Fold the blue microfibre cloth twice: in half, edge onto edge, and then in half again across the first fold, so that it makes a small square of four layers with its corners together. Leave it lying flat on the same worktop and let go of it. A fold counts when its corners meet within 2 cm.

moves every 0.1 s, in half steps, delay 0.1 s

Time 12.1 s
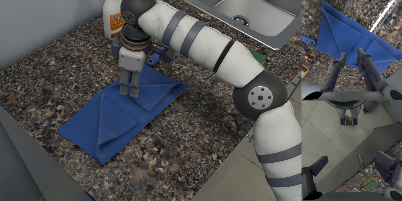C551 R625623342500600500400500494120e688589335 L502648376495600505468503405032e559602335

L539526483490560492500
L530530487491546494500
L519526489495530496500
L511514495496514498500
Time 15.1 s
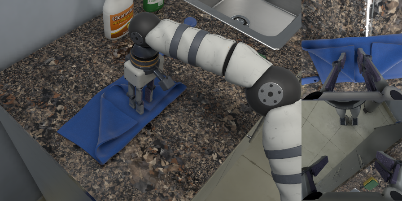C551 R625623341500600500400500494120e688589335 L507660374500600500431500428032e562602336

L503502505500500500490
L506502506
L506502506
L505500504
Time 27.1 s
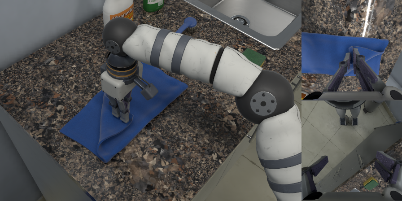C551 R625623342500600500400500494120e688589335 L495653360500600500443500418006e555598329

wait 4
L491494497500518500500
L479488495501536502500
L471486493501552502500
L468486492502556503500
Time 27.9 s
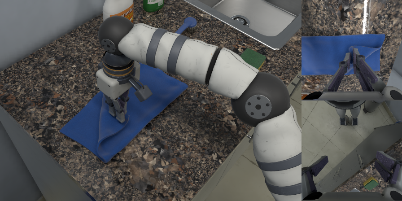C551 R625623342500600500400500494120e688589335 L492652359499600500431500428006e553598328

L466488492502558503500
L464490493501558504500
L463494491501560504500
L463498491501560504500
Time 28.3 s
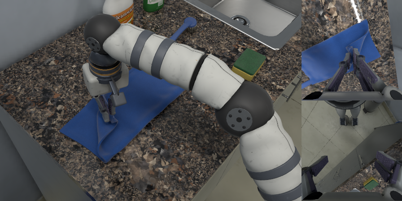C551 R625623342500600500400500494120e688589335 L484649357497600502406498466006e544600323

L464502490501558504500
L464506490499558506500
L466510492500558507500
L466514492501558509500
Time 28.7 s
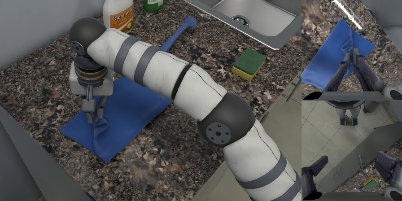C551 R625623342500600500400500494120e688589335 L477650355495600503400495507006e538603320

L468520492501558509500e491506494
L474524494498558508500
L479526495496554505500
L486526497497548502500
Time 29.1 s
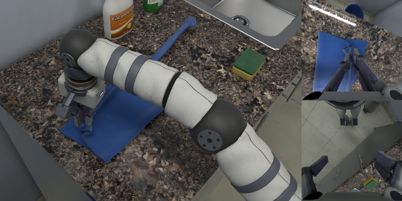C551 R625623342500600500400500494120e688589335 L472655354492600505411491545006e535605318

L492522498497538502500
L496516501498526501500
L498508501498514501500
hold
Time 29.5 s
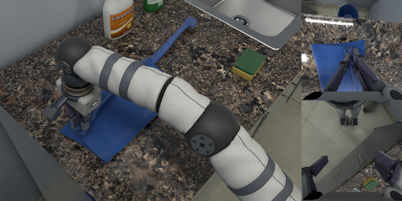C551 R625623342500600500400500494120e688589335 L471658354493600505422491562006e534607318

hold
L500500500500500500500
hold
L500500500
L500500500500500500515
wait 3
